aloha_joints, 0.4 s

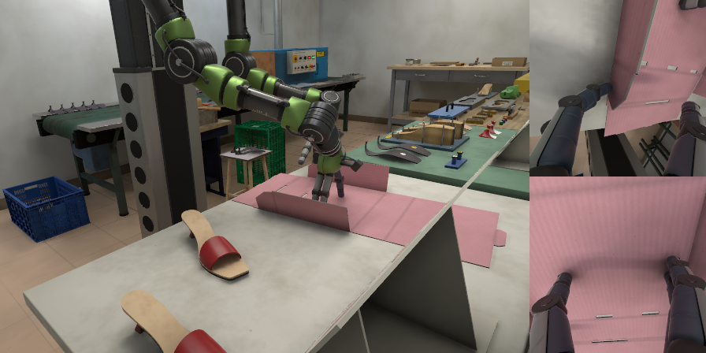R joints -17 20 52 42 -66 90, 538 -10 816, 1 -1 -100, 2 -100 1, 126, tips 0 -75 145, 12 74 147, -12 74 147. L joints 18 -8 82 62 -92 71, 390 160 838, 5 -40 -91, 11 -91 41, 105, tips 0 95 134, 12 -16 150, -12 -37 146. Torso joints 779. Base. Camera 924 -817 1213, -56 76 -34, 81 58 -4
[0.307, -0.137, 1.429, 1.083, -1.607, 1.237, 0.83, 0.000, 0.095, 0.134, 0.012, -0.016, 0.150, -0.012, -0.037, 0.146, -0.299, 0.354, 0.901, 0.736, -1.149, 1.566, 1.00, 0.000, -0.075, 0.145, 0.012, 0.074, 0.147, -0.012, 0.074, 0.147, 0.779, 0.000, 0.000, 0.000]

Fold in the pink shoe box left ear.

[0.214, -0.229, 1.523, 1.137, -1.412, 1.337, 0.83, 0.000, 0.095, 0.134, 0.012, -0.016, 0.151, -0.012, -0.038, 0.146, -0.297, 0.356, 0.883, 0.746, -1.143, 1.552, 1.00, 0.000, -0.075, 0.146, 0.012, 0.072, 0.147, -0.012, 0.072, 0.148, 0.779, 0.000, 0.000, 0.000]
